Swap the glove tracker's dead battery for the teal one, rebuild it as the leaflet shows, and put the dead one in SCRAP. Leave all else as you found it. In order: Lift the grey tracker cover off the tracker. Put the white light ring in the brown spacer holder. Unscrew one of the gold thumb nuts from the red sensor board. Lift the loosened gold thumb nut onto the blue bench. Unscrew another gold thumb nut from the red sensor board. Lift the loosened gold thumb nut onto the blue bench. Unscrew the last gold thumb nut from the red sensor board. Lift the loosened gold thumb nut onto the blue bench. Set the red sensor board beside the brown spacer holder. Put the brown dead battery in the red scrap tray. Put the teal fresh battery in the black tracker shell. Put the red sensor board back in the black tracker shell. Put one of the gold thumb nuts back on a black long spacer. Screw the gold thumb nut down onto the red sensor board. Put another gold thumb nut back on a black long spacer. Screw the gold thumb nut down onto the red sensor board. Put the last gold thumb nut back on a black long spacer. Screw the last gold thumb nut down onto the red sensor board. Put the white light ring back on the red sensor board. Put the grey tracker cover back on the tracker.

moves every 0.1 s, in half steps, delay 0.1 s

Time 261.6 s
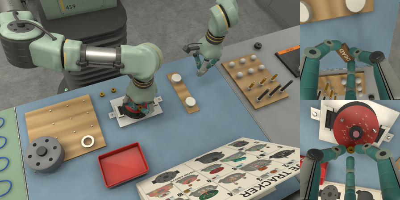C559 R506661340500600500594500535020t500482646i517509646m485509646e435595344 L564660385500600500430500572027t500507646i526488648m474489648e582603453

R498494502500364500500t500498501m498500501
R498496502500364500500
R496498502500364500500m499500500
R496498502500364500500
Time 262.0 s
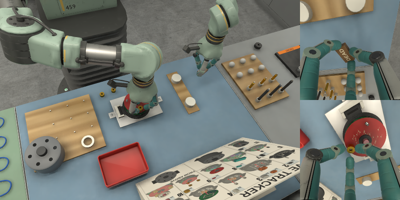C559 R506661340500600500538500592023t500481646i517510647m483509647e435593344 L564660385500600500430500572027t500507646i526488648m474489648e582603453

R498498502500364500500
R498496502500364500500
R498498502500362500500
R496498502500362500500
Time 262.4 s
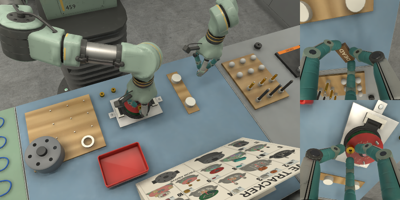C559 R506661340500600500458500591023t500480646i517510647m483510646e436591345 L564660385500600500430500572027t500507646i526488648m474489648e582603453

R496498502500362500500
R498496502500364500500
R498496502500364500500
R498496502500364500500
